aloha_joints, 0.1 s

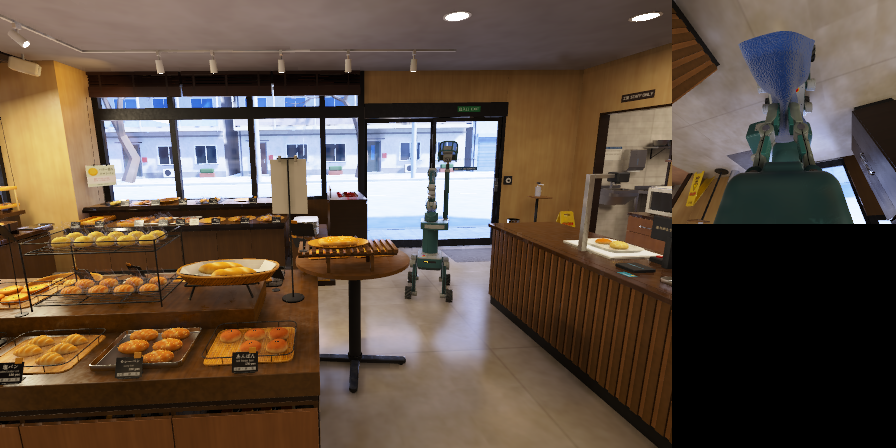R joints 1 3 113 0 64 -1, 419 -2 1045, 1 0 -100, 0 -100 0, 8. Base. Camera 4088 -17 1606, -95 -25 -20, -25 97 -2
[0.012, 0.058, 1.969, 0.005, 1.109, -0.012, 0.11, 0.000, 0.000, 0.000]

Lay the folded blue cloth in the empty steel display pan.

[0.013, 0.058, 1.968, 0.005, 1.109, -0.010, 0.09, 0.042, -0.018, -0.054]
